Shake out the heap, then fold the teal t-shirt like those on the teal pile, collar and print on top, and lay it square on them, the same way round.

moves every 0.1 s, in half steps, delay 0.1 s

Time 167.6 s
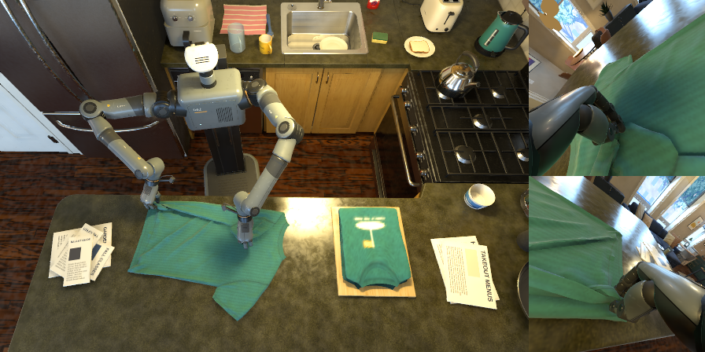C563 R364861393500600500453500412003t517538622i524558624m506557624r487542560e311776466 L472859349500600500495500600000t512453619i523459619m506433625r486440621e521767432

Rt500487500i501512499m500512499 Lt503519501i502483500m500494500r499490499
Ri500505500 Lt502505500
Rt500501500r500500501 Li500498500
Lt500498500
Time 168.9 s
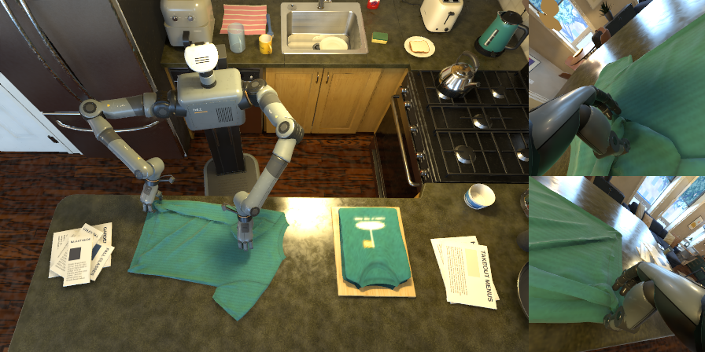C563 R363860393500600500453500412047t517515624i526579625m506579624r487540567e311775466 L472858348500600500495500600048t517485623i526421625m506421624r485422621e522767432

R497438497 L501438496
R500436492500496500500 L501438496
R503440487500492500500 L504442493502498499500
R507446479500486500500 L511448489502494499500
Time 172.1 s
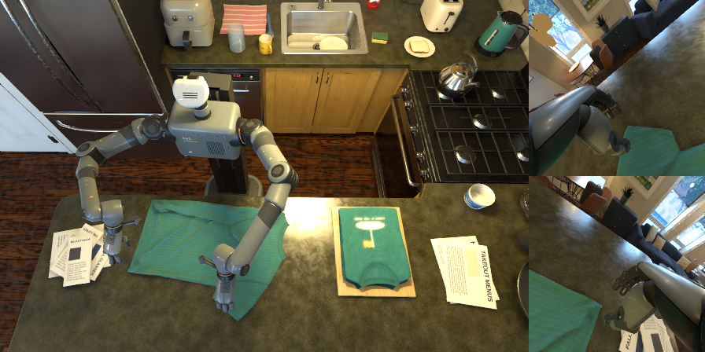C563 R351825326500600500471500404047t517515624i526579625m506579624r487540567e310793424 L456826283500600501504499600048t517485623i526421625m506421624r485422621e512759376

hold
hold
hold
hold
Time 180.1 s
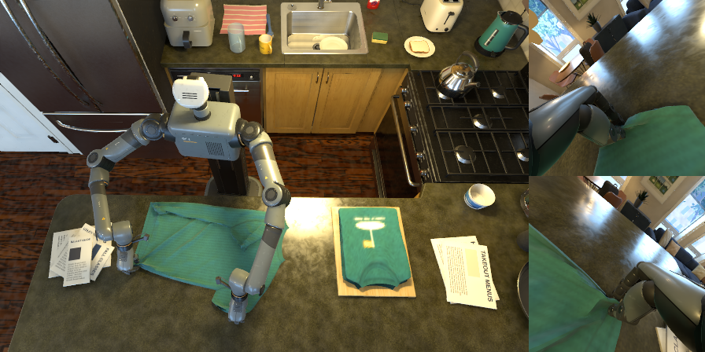C563 R350865320500600500484500401002t516532624i524550625m506551625r487541561e314809423 L466865272500600500510500600000t516466624i524451624m506449624r487453621e507785368

Rt506539481i498479490m500483489r500501498 Lt507460480i498522489m500510495
Rt507541478i498477488m500482488r500501498 Lt507457477i498524487m500511494
Rr500501498
Rt507542478m500481488r500501498 Lm500511494
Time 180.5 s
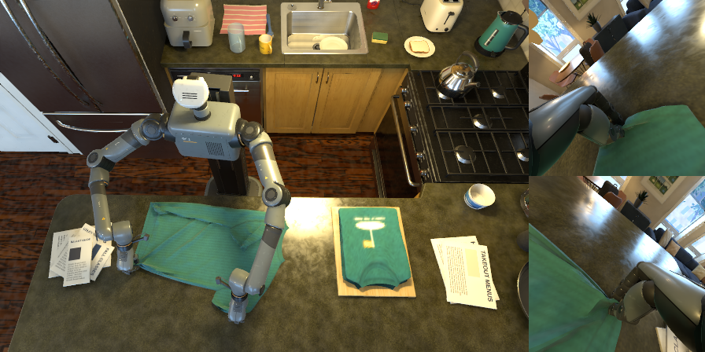C563 R350865320500600500484500401000t516533624i524549625m506551624r487541558e314809423 L466865272500600500510500600000t515464624i524450625m506450624r487453621e507785368

hold
Rr500501499
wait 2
R499506498500498500500 L502504499
R499502498498498501500 L502496501498500501500
R499496498 L503484503
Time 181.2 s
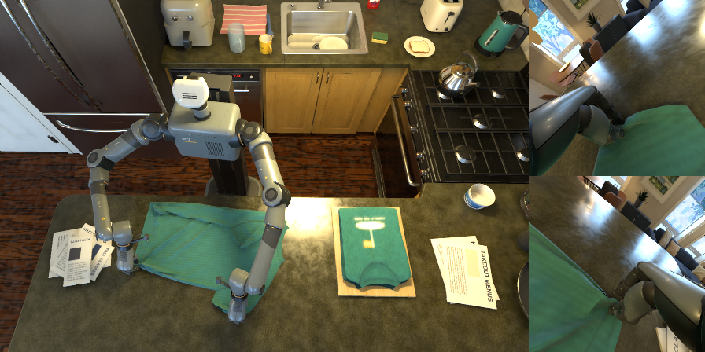C563 R350865320500600500485500401000t516534624i524549625m506551624r486543556e314809423 L466865272500600500510500600000t515463624i524450625m506450624r487453621e507785369

R500490500496500501500 L502472506496500499500
R501484504 L503466510496500499500
R502480506496500501500 L501462512496500501500
R501480504494500502500 L502464514496500501500
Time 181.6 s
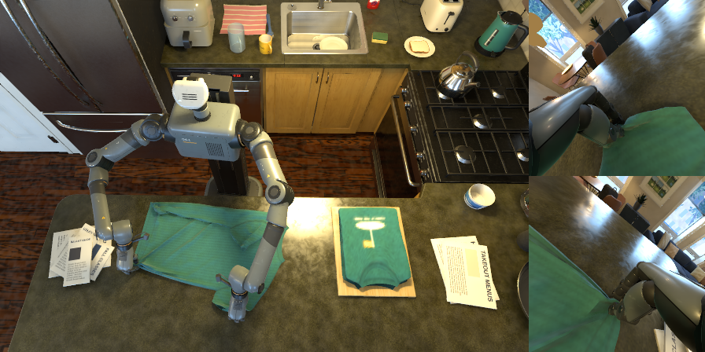C563 R350863320499600498485498401000t516534624i524549625m506551624r486543556e313808424 L466860273500600497510503599000t515463624i524450625m506450624r487453621e511779370

R503484503494500502500 L502464514
R503488503 L502466516498502499500
R503488505498500499500 L500466516
R502486508 L501466518498500501500
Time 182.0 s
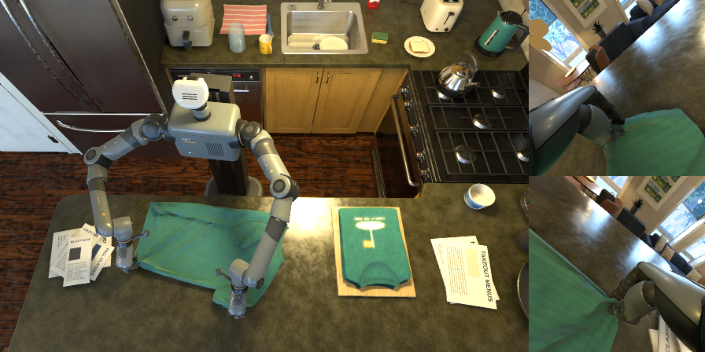C563 R351859321499600495485494401000t516534624i524549625m506551624r486543556e312807425 L467852276500600494510506599000t515463624i524450625m506450624r487453621e515773372

R501488510498500501500 L501466520
R503488512 L500468523498500501500
R503490510498500501500 L500470525
R503492510 L502472522498500501500
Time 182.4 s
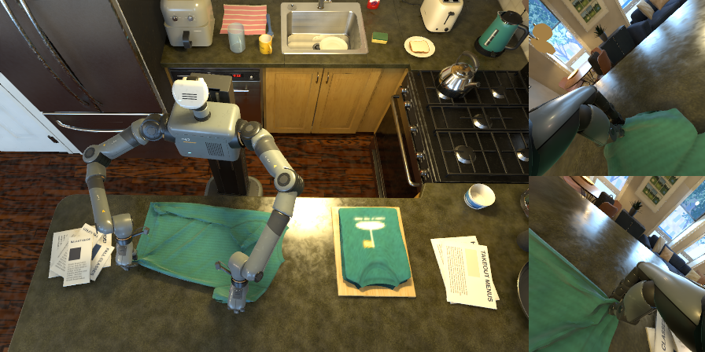C563 R351856322499600493485493401000t516534624i524549625m506551624r486543556e311805427 L467844280499600493510507599000t515463623i524450625m506450624r487453621e519767375

R501494510498500501500 L501476520
R502496508 L500484516
R502498506 L499490511
hold
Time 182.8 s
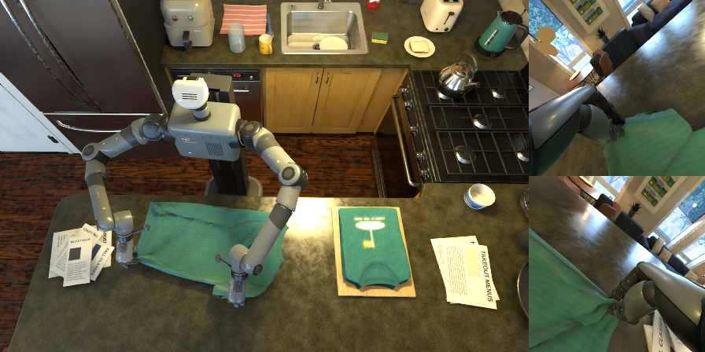C563 R352855324498600491485491401000t516534624i524550625m506551624r486543556e310804429 L467839285499600491510509599000t515463623i524450625m506450624r487453621e523764379

L498498501
hold
hold
hold
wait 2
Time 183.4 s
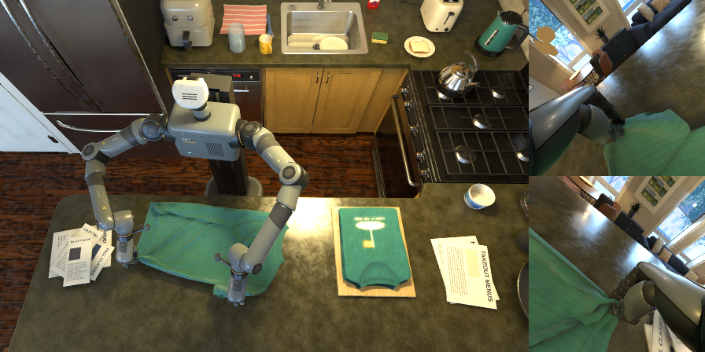C563 R352855325498600492485491401000t516534624i524550625m506551624r486543556e310804429 L467839285499600492510508599000t515463623i524450625m506450624r487453621e523763379

hold
R501498502 L502496508
R501498504 L502490516
R500496508 L501484527
R501494512 L501480535
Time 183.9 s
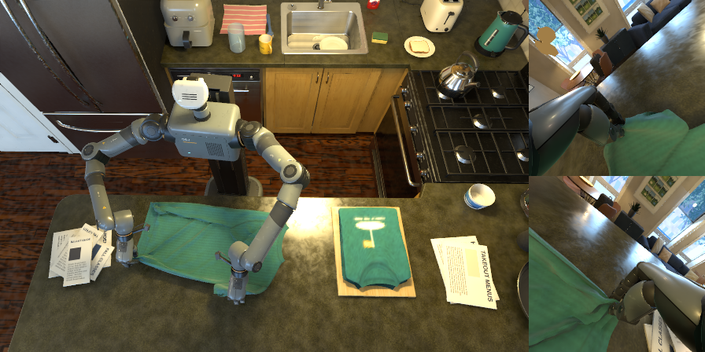C563 R352855325498600492485492401000t516534624i524550625m506551624r486543556e310804429 L467837288499600492510508599000t515463623i524450625m506450624r487453621e524762380

R504494514 L503478541e519474526
R502496514 L502478547
R502498514 L503484549
R502498514 L503490549500500500500
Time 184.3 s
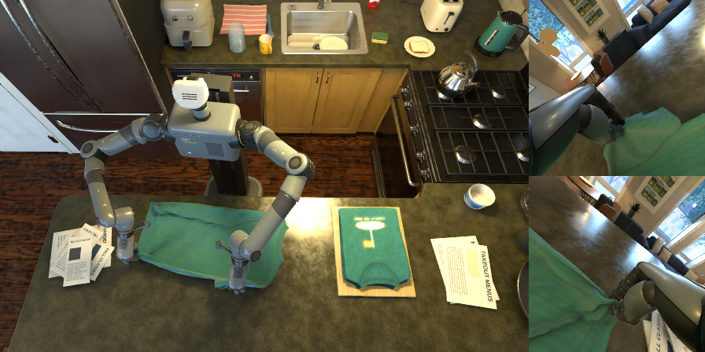C563 R352854328498600492485491401000t516534624i524550625m506551624r486543556e309803431 L468833297499600491510509599000t515463623i524450625m506450624r487453621e528757385

R502498514 L505496548
R504498514 L505498550
R502500514 L506500552
R502502514 L506502552
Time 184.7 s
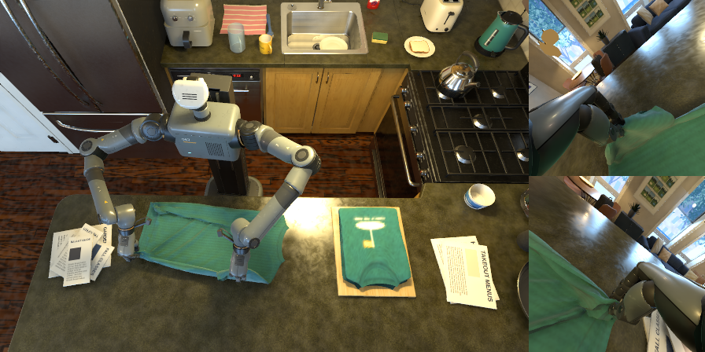C563 R353853331498600491485491402000t516534624i524550625m506551624r486543556e308801433 L469832308499600491510509599000t515463623i524450625m506450624r487453621e534756392

R502502514 L506502552
R501502512 L506504552
R502502514 L505504550
R502502514 L505506548
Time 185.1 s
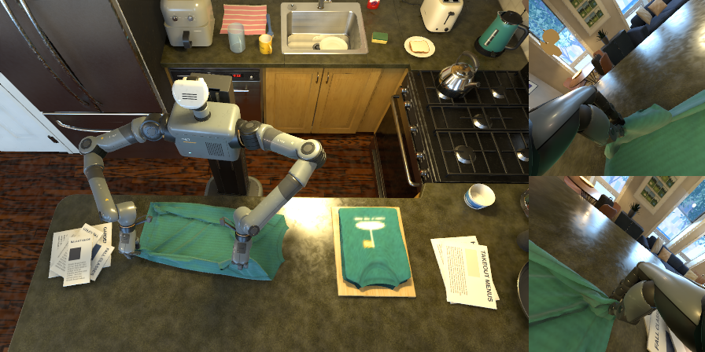C563 R353854334498600491485491402000t516534624i524550625m506551624r486543556e307800435 L470832319499600491510509599000t515463623i524450625m506450624r487453621e539755398

R502504514 L507512548
R502506514 L507518548
R501506512 L507522548
R501506512 L506526546e509500518
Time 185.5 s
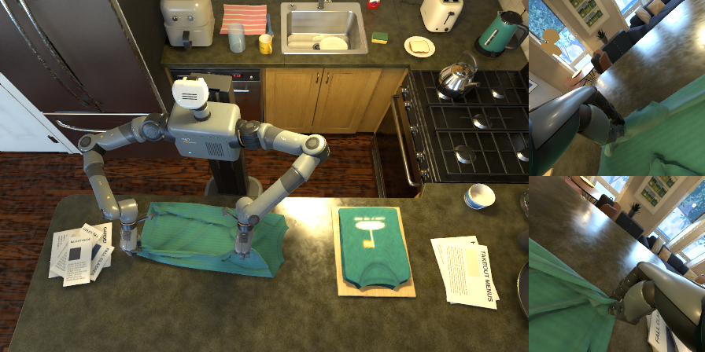C563 R354855337498600491485491401000t516534624i524550625m506551624r486543556e306799437 L471835330499600491510509599000t515463623i524450625m506450624r487453621e544756404

R502506514 L508530544
R502506514 L507530542
R503508512 L507530542
R503508512 L507532540
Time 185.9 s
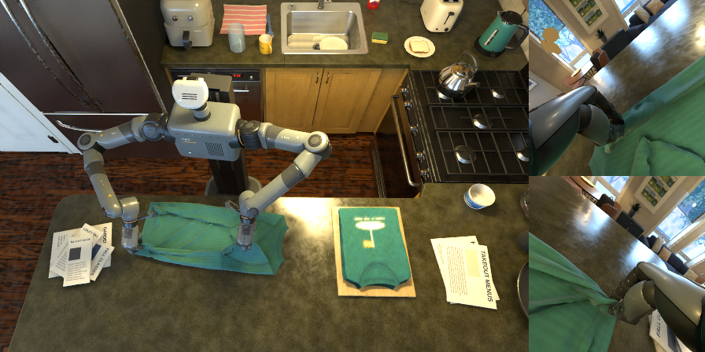C563 R354856340499600492485491401000t516534624i524550625m506551624r486543556e306799439 L473842340499600491510509599000t515463623i524450625m506450624r487453621e546757408

R501508512 L506534536
R501508510 L505536534
R501508510 L504534530
R500508508 L503532526
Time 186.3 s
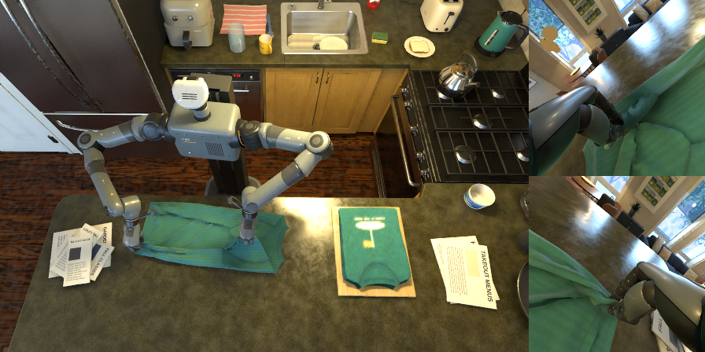C563 R355858342499600491485491401000t516534624i524550625m506551624r486543556e305798441 L474849348499600491510509599000t515463623i524450625m506450624r487453621e548760410

R502506506 L503524520
R502506506 L503516512
L502510508
hold
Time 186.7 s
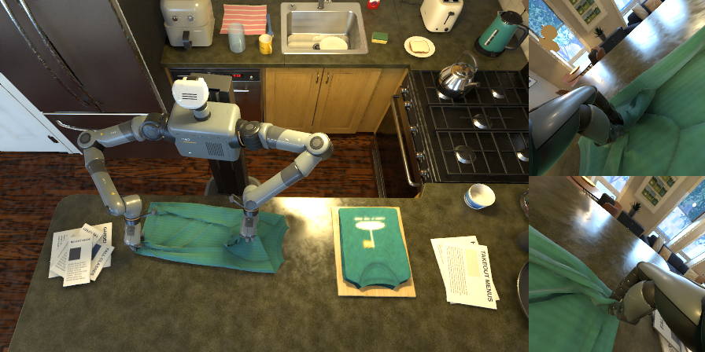C563 R355859344499600492485491401000t516534624i524549625m506551624r486543556e305798442 L475854351499600491510509599000t515463623i524450625m506450624r487453621e548761410

hold
hold
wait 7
Le503508503
Le505516505
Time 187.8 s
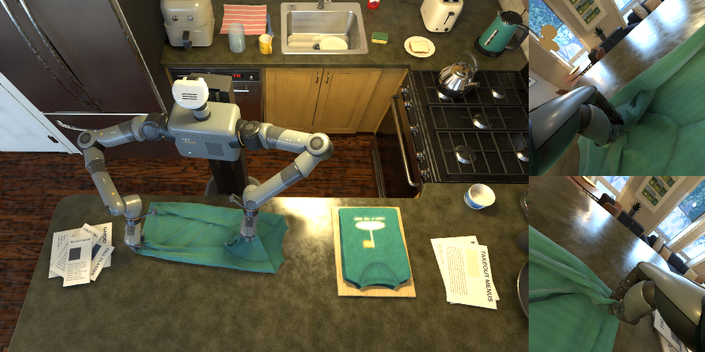C563 R355859343499600492485491401000t516534624i524549625m506551624r486543556e305798442 L475854351499600491511509599000t515463623i524450625m506450624r487453621e548761410

L500500500e508520506
Le508520508
R500500500 Le508518508
Le506518507
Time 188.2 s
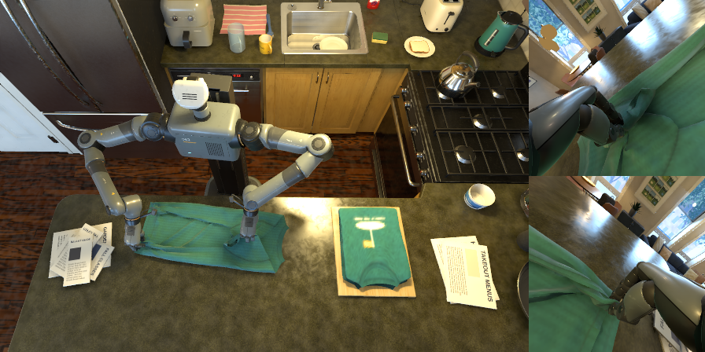C563 R355860343499600492485492401000t516534624i524549625m506551624r486543556e305798442 L475854351499600492510509599000t515463623i524450625m506450624r487453621e550765411

Le506518507
hold
Le506516507
Le509522510
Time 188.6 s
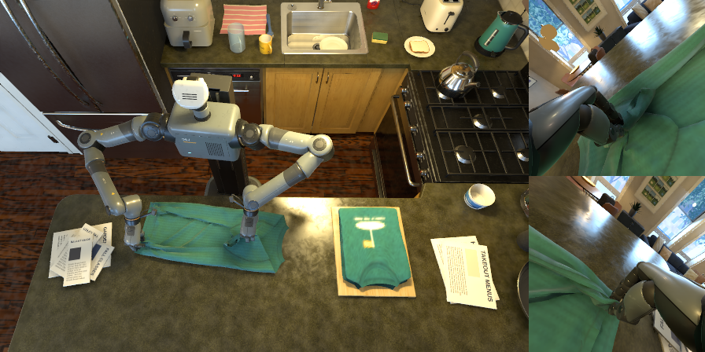C563 R355859343499600492485492401000t516534624i524549625m506551624r486543556e305798442 L475854351499600491510509599000t515463623i524450625m506450624r487453621e551768413

hold
Le506518507
Le506526509
hold
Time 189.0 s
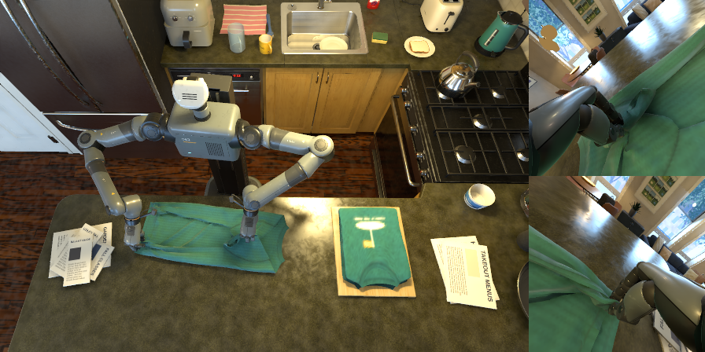C563 R355859343499600492485491401000t516534624i524549625m506551624r486543556e305798442 L475854351499600492510508599000t515463623i524450625m506450624r487453621e553772414

L500500500498500501500e506518509
Le507528511
R501500502498500501500 L501500502
L499500504
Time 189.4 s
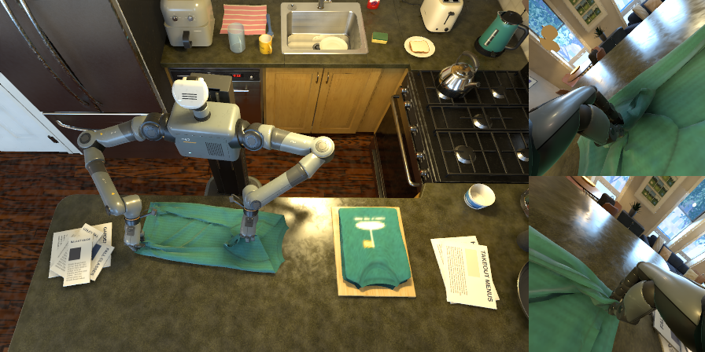C563 R355859343498600491485491401000t516534624i524549625m506551624r486543556e305798442 L475854351499600491510509599000t515463623i524450625m506450624r487453621e554777416

R501500502498500499500 L500502508498500501500
R499502504 L499504513
R500502506496500501500 L498504517496500499500
R502502508496502501500 L501506518
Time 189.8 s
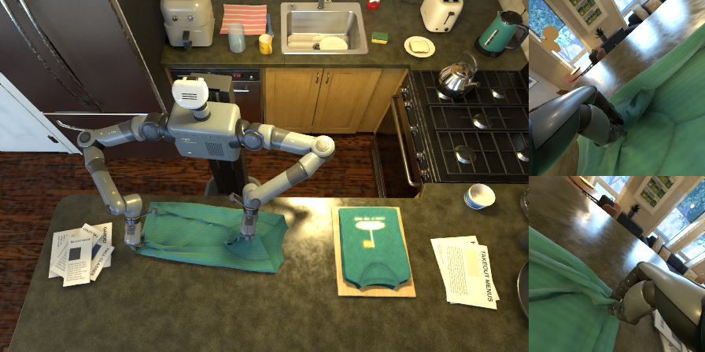C563 R355860344499599490485490402000t516534624i524549625m506551624r486543556e305798443 L475855353499599490510510599000t515463623i524450625m506450624r487453621e555777417

R502502508496502501500 L499508521496500501500e506510515
R502502506496500501500 L499508519496500501500e508538523
R502500506 L498506515e512556530
R501500504498500501500e500502506 L499502511498500501500e513568534
